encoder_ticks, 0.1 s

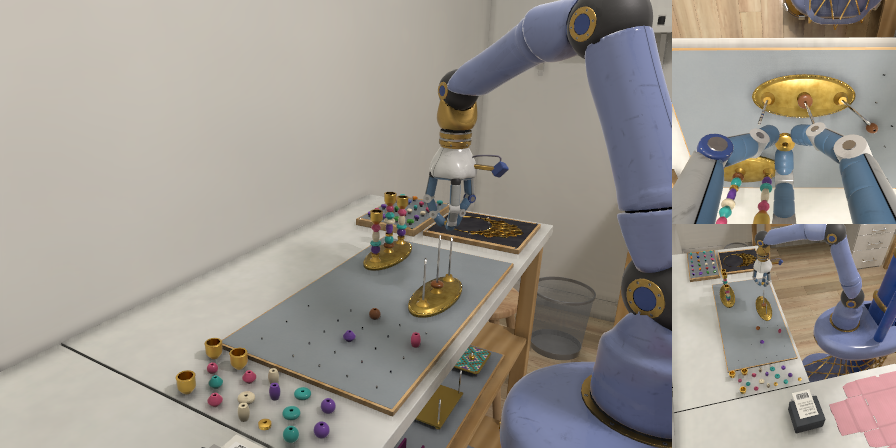R joints 32 20 -3 96 1 64 -94, 439 -258 985, 0 -1 -100, 51 86 0, 14, tips 0 -14 146, 13 8 147, -13 8 147. Torso joints 479. Base. Camera 92 715 1330, 50 -80 -33, -85 -53 0
2414,2276,2019,3136,2057,2777,975,14,0,-14,146,13,8,147,-13,8,147,479,0,0,2048

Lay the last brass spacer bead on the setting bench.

2375,2225,2031,3196,2052,2771,1035,0,0,-9,144,5,5,143,-6,4,143,479,0,0,2048
